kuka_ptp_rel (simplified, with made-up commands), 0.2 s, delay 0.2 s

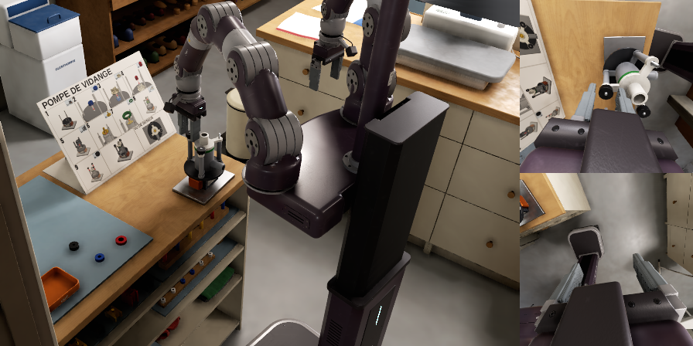R joints 28 -6 26 127 0 33 -29, 278 -307 310, 0 0 -100, 0 -100 0, 94. L joints -18 43 24 78 0 36 -71, 492 47 173, 0 0 -100, -100 0 0, 38. Torso joints 885. Base. Camera -576 998 1159, 50 -61 -62, -74 -67 6

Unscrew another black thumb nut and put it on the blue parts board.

R: PTP_REL {A1 0.06, A2 -0.06, A3 0.00, A4 0.06, A5 0.02, A6 -0.02, A7 -0.08}
L: PTP_REL {A1 -0.03, A2 -0.08, A3 0.05, A4 0.10, A5 0.01, A6 -0.08, A7 0.16}
L: GRIP(6.3)
